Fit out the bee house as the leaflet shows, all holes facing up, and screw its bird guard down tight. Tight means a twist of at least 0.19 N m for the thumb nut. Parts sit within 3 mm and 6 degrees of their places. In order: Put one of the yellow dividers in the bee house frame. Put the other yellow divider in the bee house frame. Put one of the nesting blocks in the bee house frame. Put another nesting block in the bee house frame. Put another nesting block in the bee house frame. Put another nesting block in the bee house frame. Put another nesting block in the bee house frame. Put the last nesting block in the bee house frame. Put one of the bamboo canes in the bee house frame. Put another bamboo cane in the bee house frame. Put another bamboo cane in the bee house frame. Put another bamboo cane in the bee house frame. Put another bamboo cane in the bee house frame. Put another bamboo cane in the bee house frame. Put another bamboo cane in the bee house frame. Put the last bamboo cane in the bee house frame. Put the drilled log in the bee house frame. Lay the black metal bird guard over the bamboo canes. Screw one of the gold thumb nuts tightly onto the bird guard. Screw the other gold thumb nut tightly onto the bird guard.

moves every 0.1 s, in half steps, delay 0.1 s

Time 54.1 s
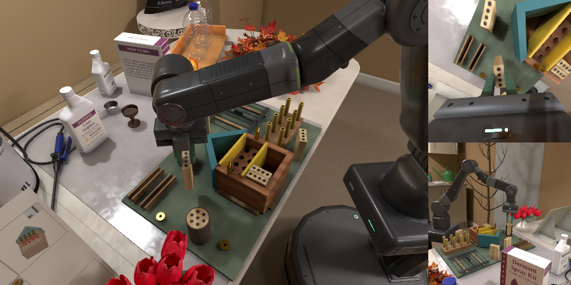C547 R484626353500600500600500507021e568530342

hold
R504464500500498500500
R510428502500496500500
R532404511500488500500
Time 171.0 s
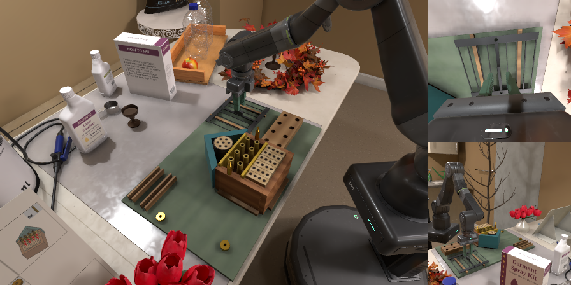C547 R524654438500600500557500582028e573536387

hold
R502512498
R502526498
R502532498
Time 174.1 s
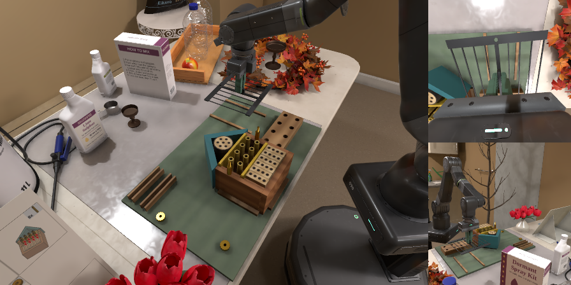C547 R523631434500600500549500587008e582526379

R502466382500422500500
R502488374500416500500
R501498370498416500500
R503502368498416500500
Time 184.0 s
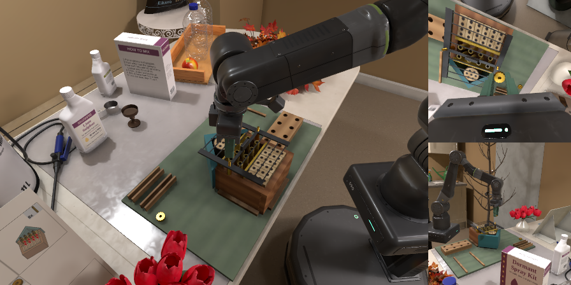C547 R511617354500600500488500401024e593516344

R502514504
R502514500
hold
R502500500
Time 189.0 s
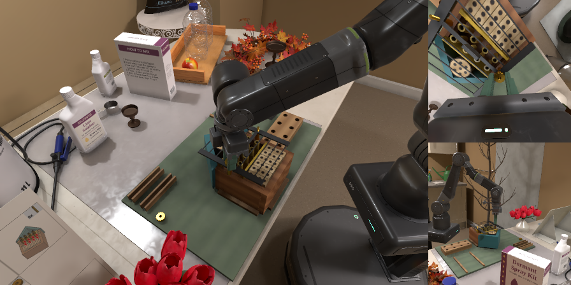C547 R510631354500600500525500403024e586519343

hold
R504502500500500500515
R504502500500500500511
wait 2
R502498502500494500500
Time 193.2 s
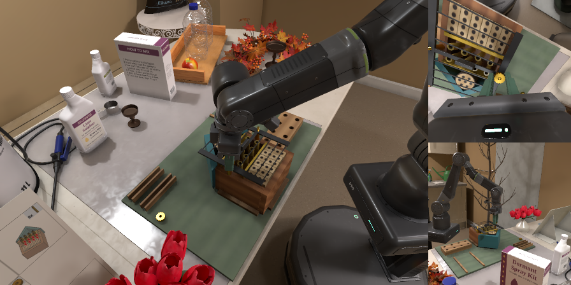C547 R511631354500600500487500401025e586519343

R502498500500608500500
R502498500500612500500
R502498500500612500500
R502498500500612500500
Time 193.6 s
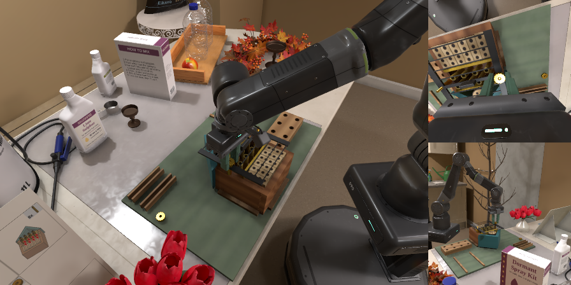C547 R511631354500600500424500436025e586519343

R502498500500612500500
R502498500500612500500
R502498500500612500500
R502498500500612500500
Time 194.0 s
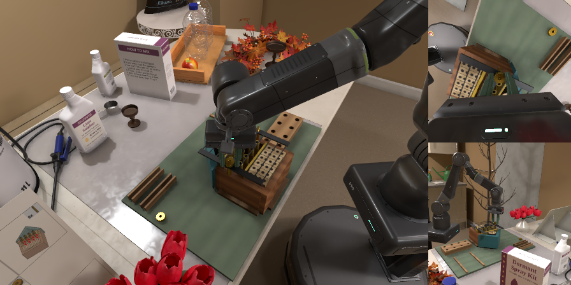C547 R511631354500600500401500515025e586519343

R502498500500612500500
R502498500500612500500
R502498500500612500500
R502498500500612500500
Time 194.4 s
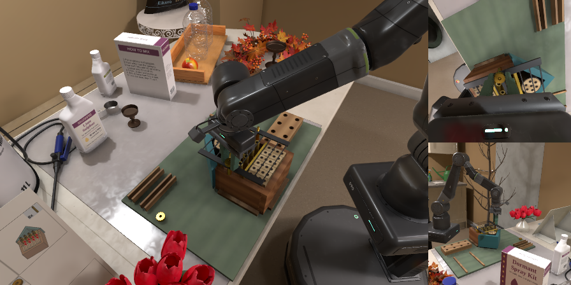C547 R511631354500600500455500589025e586519343

R502498500500612500500
R502498500500612500500
R502498500500612500500
R502498500500612500500
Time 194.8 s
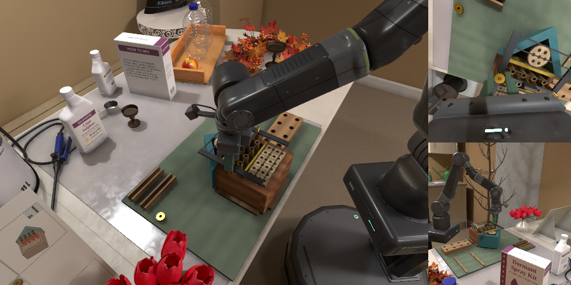C547 R511631354500600500527500596025e586519343

R502498500500612500500
R502498500500612500500
R502498500500612500500
R502498500500612500500
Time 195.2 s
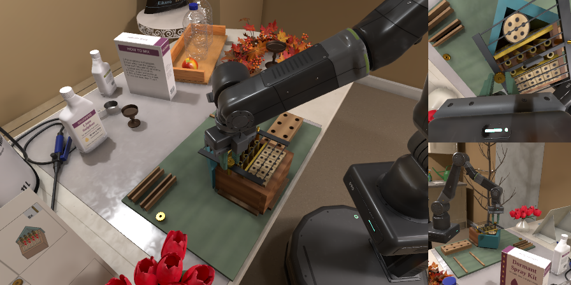C547 R511631354500600500594500534025e586519343

R502498502500612500500
R502498502500612500500
R502498502500612500500
R502498502500612500500
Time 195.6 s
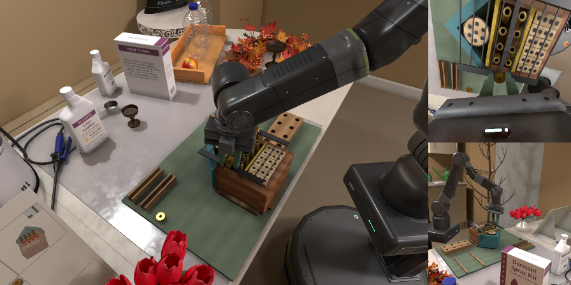C547 R511631354500600500592500462025e586519343

R502498502500612500500
R502496500500606500500
R502496500500566500500
hold
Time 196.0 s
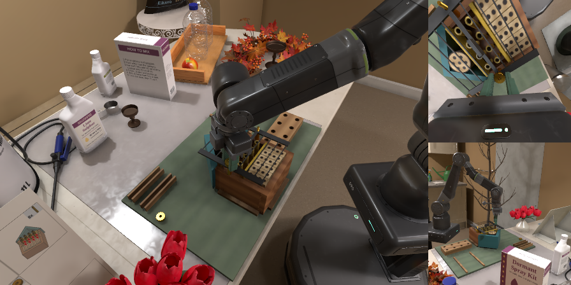C547 R511631354500600500534500406025e585519343

R502496502500504500500
hold
hold
R502496502500500500514
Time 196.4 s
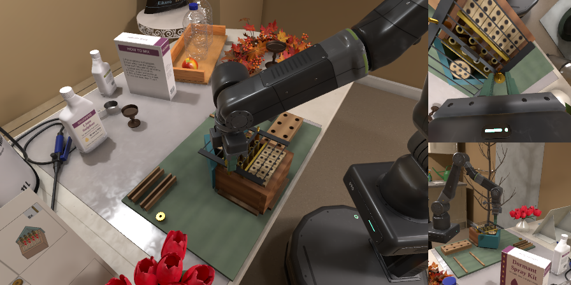C547 R511631354500600500524500403025e586519343

R502496502500500500509
hold
hold
R502498500500492500500
R502502498500452500500
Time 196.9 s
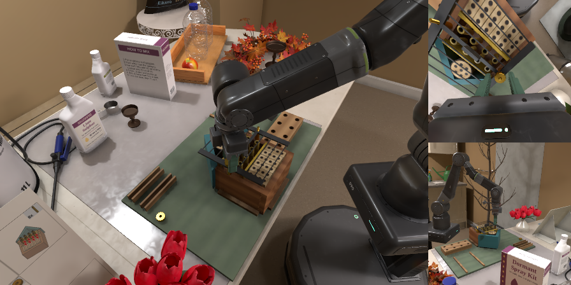C547 R511631354500600500526500403034e586519343

R502502498500410500500
R502500500500392500500
R502498500500388500500
R502498500500388500500
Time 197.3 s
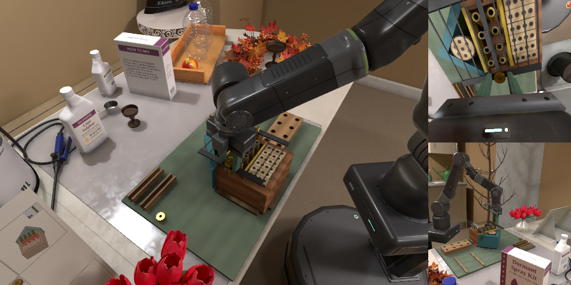C547 R511631354500600500579500438034e585519343

R502498500498388500500
R502498500498388500500
R502498500500388500500
R502498500500388500500
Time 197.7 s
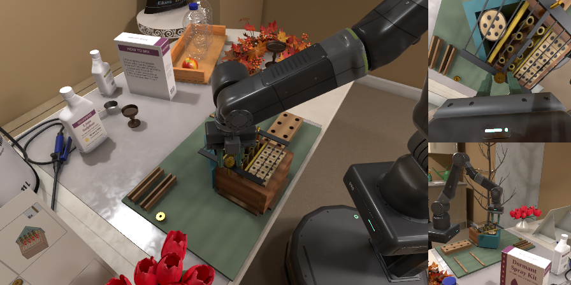C547 R511631354500600500598500518034e585519343

R502500500500388500500
R502500500500388500500
R502498500500388500500
R502498500500388500500
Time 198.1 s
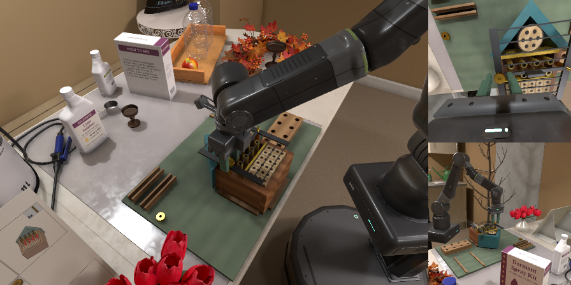C547 R511631354500600500551500586034e585519343

R502498500500388500500
R502498500500388500500
R502498500500388500500
R502498500500388500500
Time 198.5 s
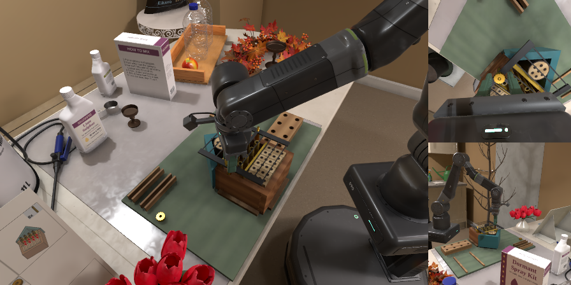C547 R511631354500600500459500591034e585519343

R504498500500388500500
R504498500500388500500
R502498500500388500500
R500498500500388500500
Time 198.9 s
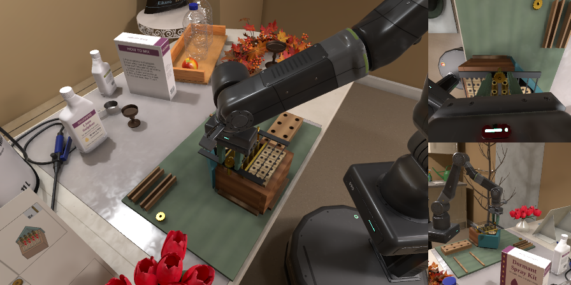C547 R511631354500600500408500540034e586519343

R502500500500388500500
R502500500500388500500
R502498500500388500500
R502498500498388500500
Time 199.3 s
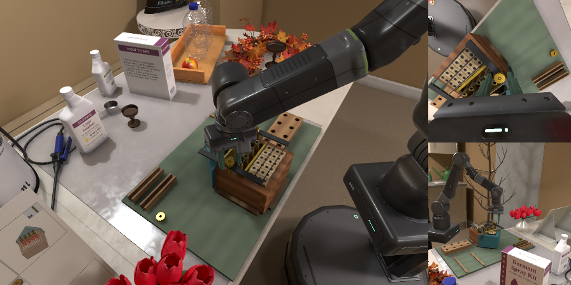C547 R511631354500600500415501448034e585519343

R502498500498388500500
R502498500500388502500
R502498500500394502466
R502498500500434500500
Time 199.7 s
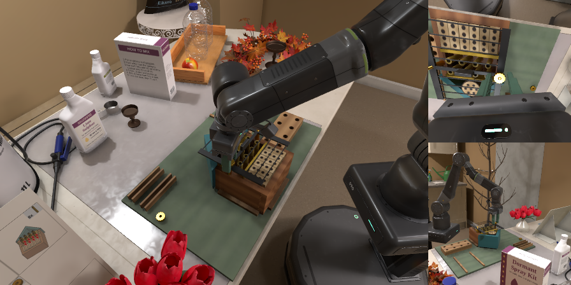C547 R511631354500600500472500404034e585519343

R502498500500478500500
hold
hold
hold
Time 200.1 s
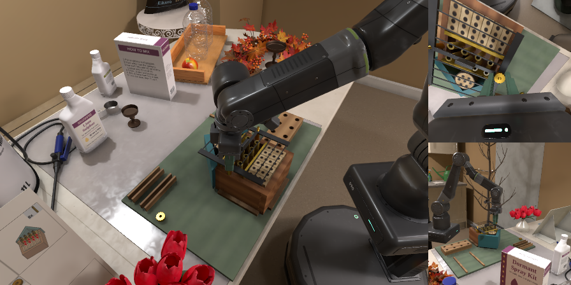C547 R511631354500600500491500400024e586519343

R502500500500508500500
R502500500500546500500
R502500502500588500500
R502500502500608500500
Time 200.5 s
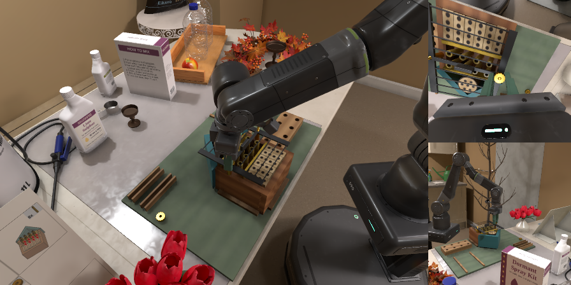C547 R511631354500600500467500406024e586519343

R502500500500612500500
R502500500500612500500
R502500500500612500500
R502500500500612500500
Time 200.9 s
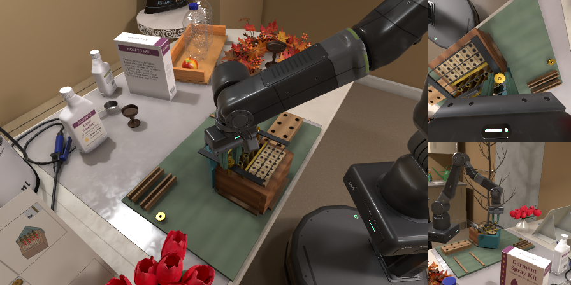C547 R511631354500600500408500462024e586519343

R502500500500612500500
R502500500500612500500
R502500500500612500500
R502500502500612500500
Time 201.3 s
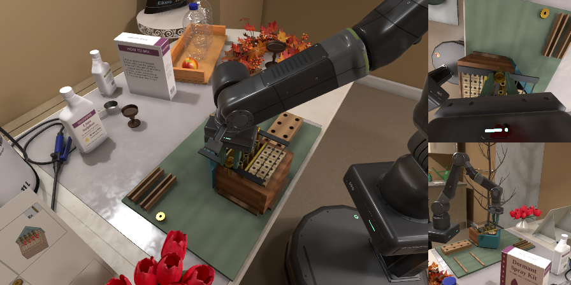C547 R511631354500600500415500553024e586519343

R502500502500612500500
R502500502500612500500
R502500502500612500500
R502500500500612500500
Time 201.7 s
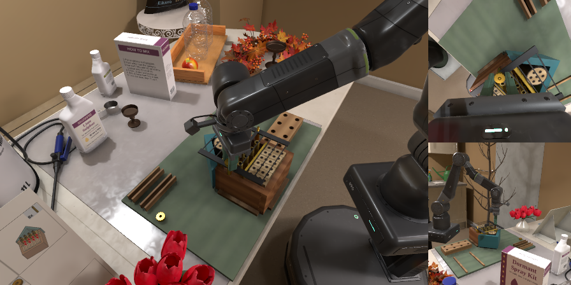C547 R511631354500600500473500596024e586519343

R502500500500612500500
R502500500500612500500
R502500500500612500500
R502500500500612500500
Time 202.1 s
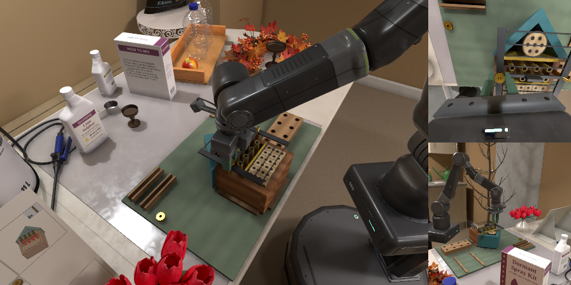C547 R511631354500600500563500577024e586519343

R502498500500612500500
R502498502500612500500
R502498502500612500500
R502498502500614500500
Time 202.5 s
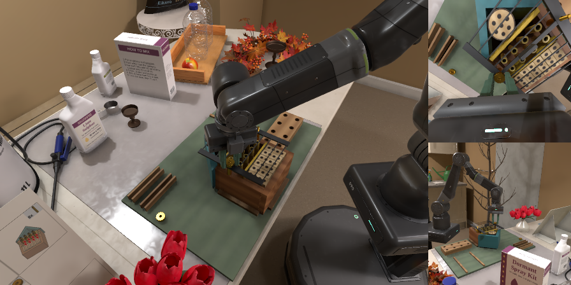C547 R511631354500600500599500514024e586519343

R502498500500614500500
R502498500500612500500
R502498500500612500500
R502498500500612500500
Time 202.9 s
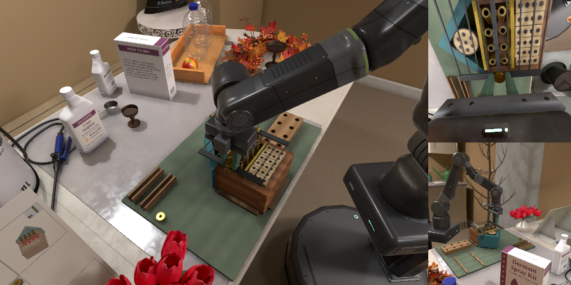C547 R511631354500600500576500435024e586519343

R502498500500604500500
R502498500500564500500
R502498500500522500500
R502498500500504500500
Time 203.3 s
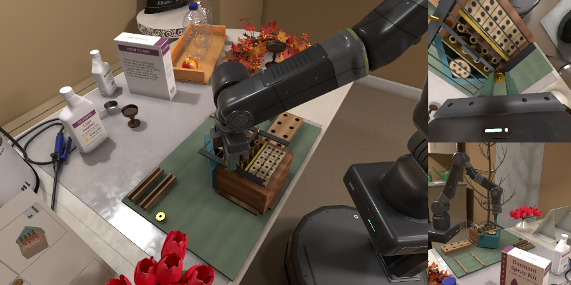C547 R511631354500600500526500403024e586519343

hold
R502498500500500500515
R502498500500500500511
hold
hold
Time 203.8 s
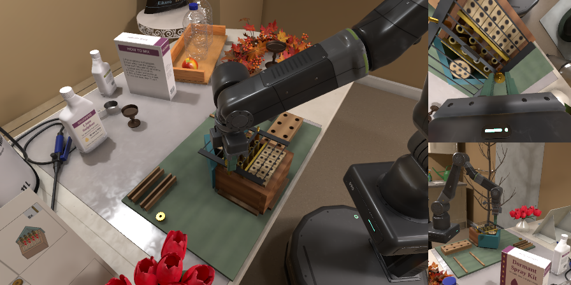C547 R511631354500600500525500403025e586519343

hold
hold
R502498500500492500500
R502500500500452500500
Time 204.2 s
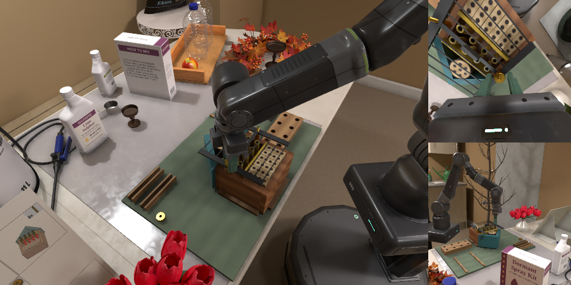C547 R511631354500600500526500403035e586519343

R502500500500410500500
R502500500500392500500
R502498500500390500500
R502498500500388500500
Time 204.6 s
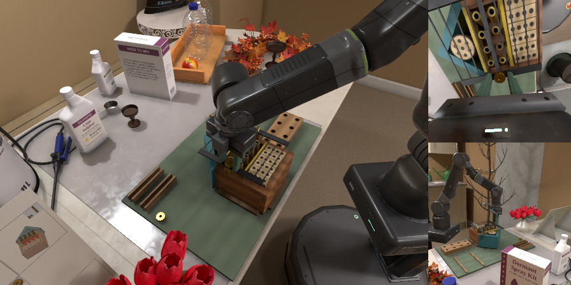C547 R511632354500600500585500448035e585519343

R502498500500388500500
R502498500500388500500
R502498500500388500500
R502500500500388500500
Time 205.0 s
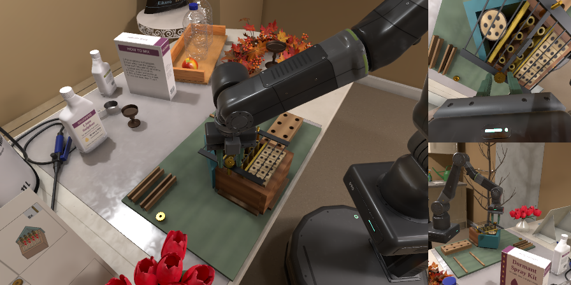C547 R510631354500600500596500530035e585519343

R502500500500388500500
R502498502500388500500
R502498502500388500500
R504498500500388500500
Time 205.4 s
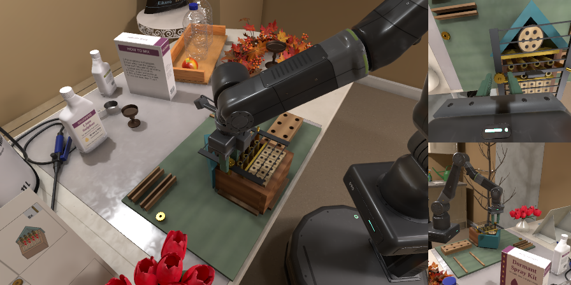C547 R510632354500600500550500586035e585519343

R504498498500390500500
R502498500500390500500
R502500500500388500500
R502500500500388500500
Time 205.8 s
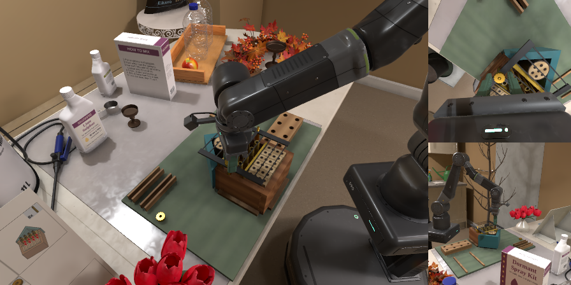C547 R511631354500600500469500595035e586519343

R502498500500388500500
R502498500500388500500
R502498500500388500500
R502498500500388500500
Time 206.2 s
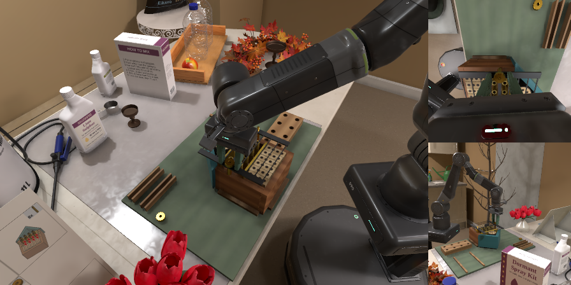C547 R511632354500600500408500540035e585519343

R502498500500388500500
R502498500500388500500
R502498500500388502500
R502498500500388502500
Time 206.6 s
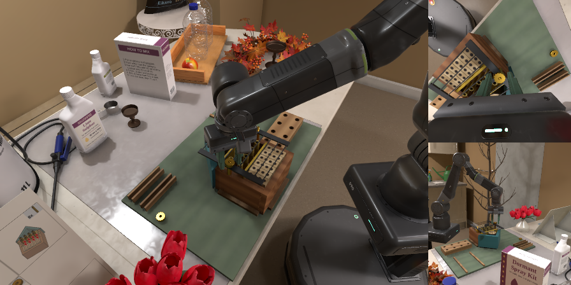C547 R511632354500600500410500457035e585519343

R502498500500388500500
R502500500500388500500
R502500500500396500466
R502498500500436500500
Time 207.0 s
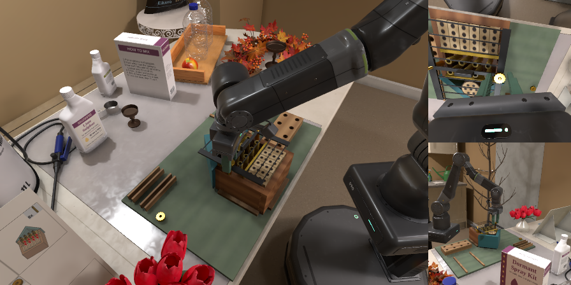C547 R511632354500600500480500402035e585519343

R500498500500478500500
hold
hold
hold
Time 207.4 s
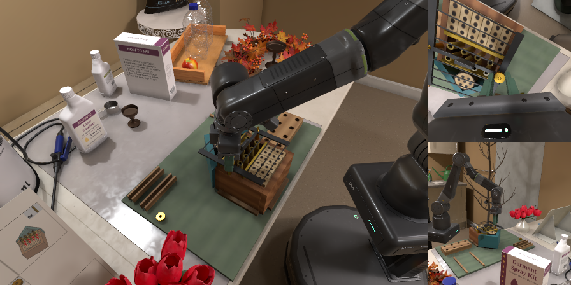C547 R510632354500600500490500400025e585519343

R502498500500508502500
R502498500500548502500
R502498500500588500500
R504498500500608500500
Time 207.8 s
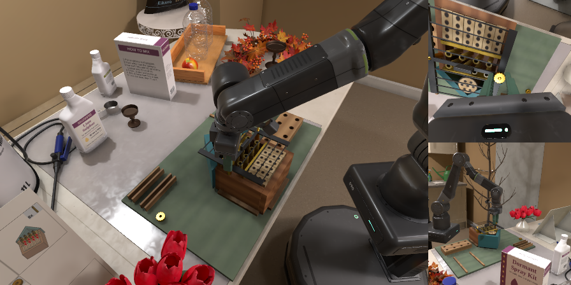C547 R510632354500600500457500410025e585519343

R504498500500612500500
R504498500500612500500
R504498500500612500500
R502498500500612500500
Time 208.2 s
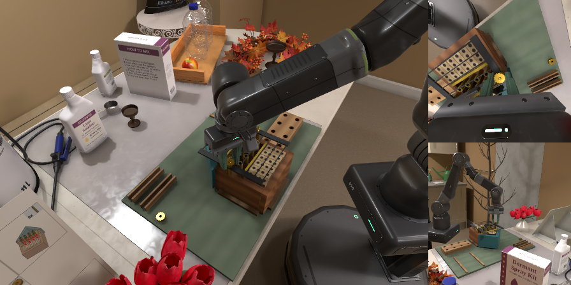C547 R511632354500600500404500473025e585519343

R502498500500612500500
R502498498500612500500
R502498498500612500500
R502498500500612500500
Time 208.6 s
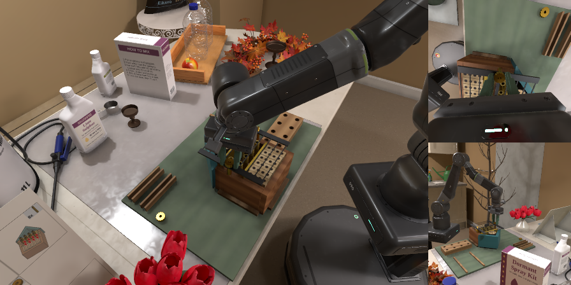C547 R511632354500600500411500545025e585519343

R502498500500612500500
R502498500500612500500
R502498500500612500500
R502498500500612500500
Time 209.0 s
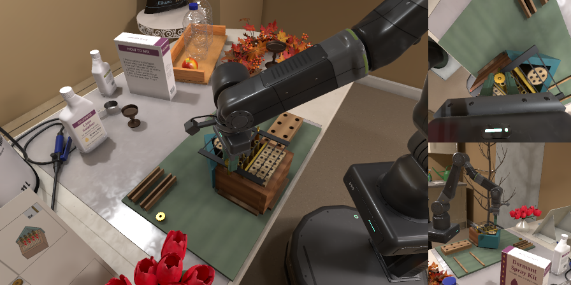C547 R511632354500600500485500599025e585519343

R500498500500612500500
R500498500500612500500
R500498500500612500500
R500498502500612500500
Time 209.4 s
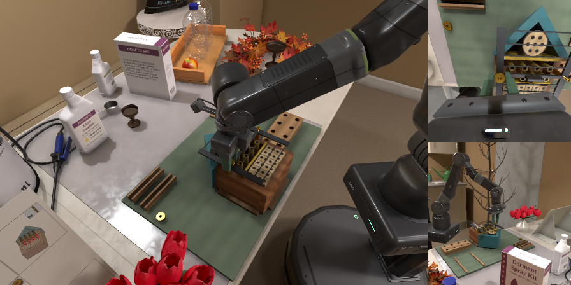C547 R511632354500600500555500583025e585519343

R502498502500612500500
R502498502502612500500
R502498502502612500500
R502498502500612500500
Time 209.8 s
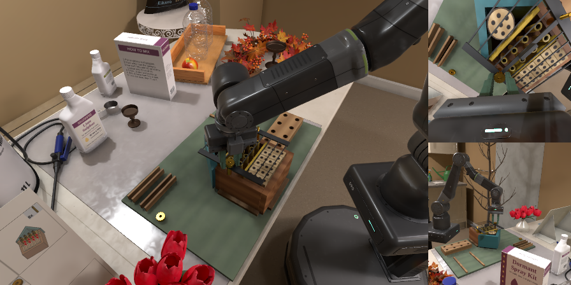C547 R511632354500600500600500503025e585519343

R502498502500612500500
R502498502500612500500
R502498502500612500500
R502498502500612500500
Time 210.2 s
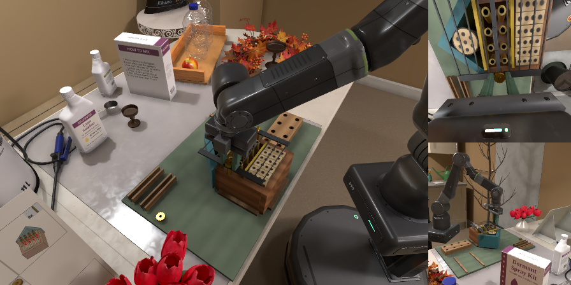C547 R510632354500600500576500435025e585519343

R504498502500604500500
R504498502500566500500
hold
hold
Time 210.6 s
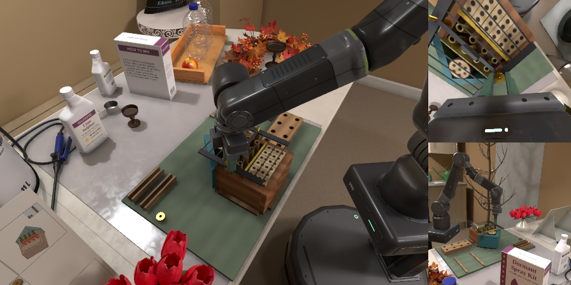C547 R510632354500600500525500403025e585519343

hold
R504498500500500500514
R504498500500500500509
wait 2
R502498500
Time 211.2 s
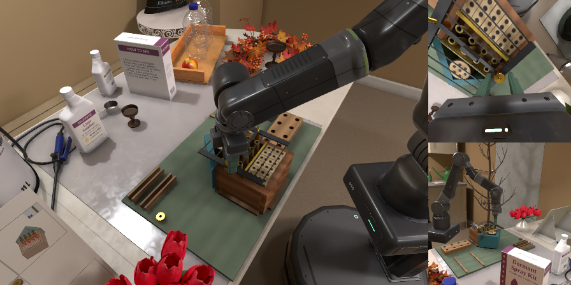C547 R511632354500600500524500403039e586519343

hold
hold
hold
R502500500500474500500
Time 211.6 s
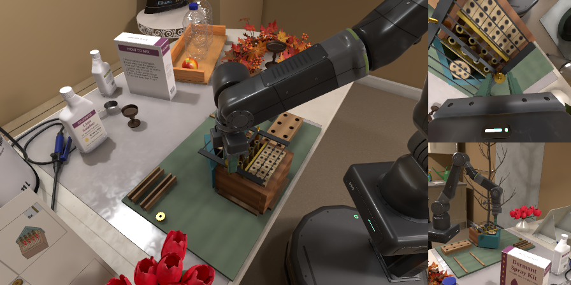C547 R511632354500600500524500403034e586519343

R502500500500426500500
R502498500500394500500
R502498500500386500500
R502498500500384500500
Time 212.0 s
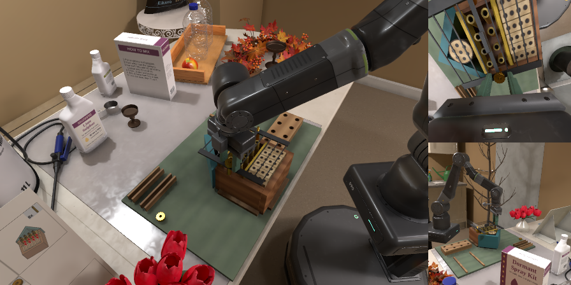C547 R511632354500600500580500441034e585519343

R502498500500384500500
R502498500500384500500
R502498500500384500500
R502500500500384500500
